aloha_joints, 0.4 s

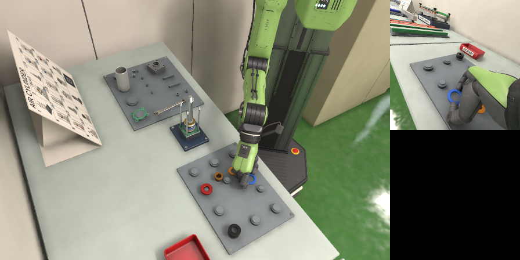R joints 8 1 96 -63 28, 550 -155 -3, 11 25 -96, 93 -37 0, 21, tips 16 22 106, 17 71 108, 6 44 72, -10 40 63. Torso joints 790. Base. Camera 1102 -274 881, -63 -8 -77, -16 99 3
[0.133, 0.026, 1.673, -1.108, 0.483, 0.22, 0.016, 0.022, 0.106, 0.017, 0.071, 0.108, 0.006, 0.044, 0.072, -0.010, 0.040, 0.063, 0.790, 0.000, 0.000, 0.000]

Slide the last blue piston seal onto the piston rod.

[0.132, 0.025, 1.666, -1.099, 0.483, 0.18, 0.017, 0.022, 0.106, 0.017, 0.066, 0.107, 0.006, 0.044, 0.067, -0.010, 0.041, 0.060, 0.816, 0.000, 0.000, 0.000]
